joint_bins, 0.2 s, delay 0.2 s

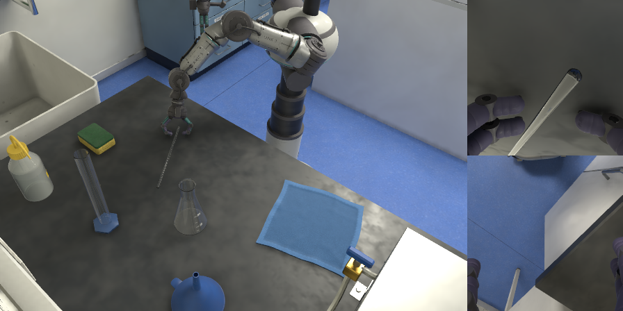R joints 147 -6 45 71 -19 -81 -45, 326 10 198, 0 0 -100, 0 100 0, 83, tips 0 -50 96, 8 49 97, -8 49 97. L joints 119 -10 -24 77 1 -36 1, 430 297 3, 12 42 -90, -99 -3 -14, 29, tips 0 24 84, 8 -17 84, -8 -17 84. Torso joints 257. Camera 365 1175 826, -9 -69 -72, -99 10 3

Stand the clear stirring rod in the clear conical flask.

128 128 128 128 128 128 128 255 128 128 128 128 128 128 128 128 128 126 158 144 105 125 106 95 77 128 127 128 128 128 128 128 128 128 128
